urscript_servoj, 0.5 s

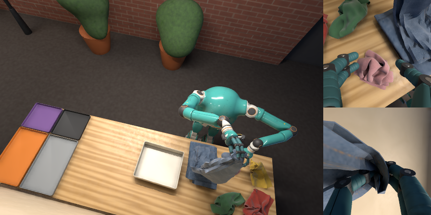R joints 123 49 -56 79 -150 50 -123, 603 -46 1628, 91 26 33, -34 0 94, 2, tips 0 -9 144, 12 9 148, -12 10 149. L joints 61 88 -51 136 -109 57 -49, 425 219 998, 49 -29 -82, -50 -87 0, 73, tips 0 46 145, 12 -44 147, -12 -44 146. Torso joints 482. Base. Camera 904 -411 2483, -48 -7 -87, -23 97 5
servoj([2.1534, 0.8608, -0.9745, 1.3729, -2.6198, 0.8756, -2.1474]) # right
rq_move(252) # right
set_thumb([0.000, -0.009, 0.144]) # right
set_index([0.012, 0.009, 0.148]) # right
set_middle([-0.012, 0.010, 0.149]) # right
servoj([1.0640, 1.5414, -0.8817, 2.3736, -1.9028, 1.0021, -0.8630]) # left
rq_move(108) # left
set_thumb([0.000, 0.046, 0.145]) # left
set_index([0.012, -0.044, 0.147]) # left
set_middle([-0.012, -0.044, 0.146]) # left
set_torso([0.482])
set_base([0.000, 0.000, 0.0000])

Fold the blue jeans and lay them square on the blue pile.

servoj([2.1523, 0.8592, -0.9737, 1.3712, -2.6237, 0.8739, -2.1454]) # right
rq_move(255) # right
set_thumb([0.000, 0.014, 0.132]) # right
set_index([0.012, -0.015, 0.135]) # right
set_middle([-0.012, -0.015, 0.136]) # right
servoj([1.0628, 1.5415, -0.8824, 2.3741, -1.9036, 1.0015, -0.8627]) # left
rq_move(107) # left
set_index([0.012, -0.045, 0.147]) # left
set_base([0.000, 0.000, -0.0001])
